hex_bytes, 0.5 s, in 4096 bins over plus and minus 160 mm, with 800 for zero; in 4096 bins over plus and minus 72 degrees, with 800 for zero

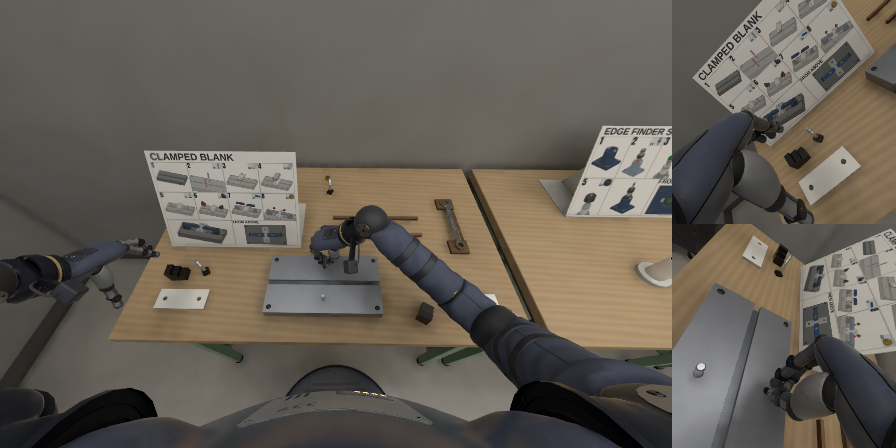R -28 607 322, 0 100 0, -96 1 28, 0, tips 15 38 124, 24 52 126, 6 54 125, -10 43 57, -22 41 52. L -434 490 220, 0 100 0, -16 0 -99, 96, tips 15 12 123, 21 -106 124, 4 -106 125, -13 -107 122, -28 -104 102. Base. Camera 683, 0 80 59, 100 0 0

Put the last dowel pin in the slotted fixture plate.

80F81F8148087FF7F8FFF800800800800800800800800800800800800800800800800800800800800800000800800800800800800800800800800800800800800800800800800
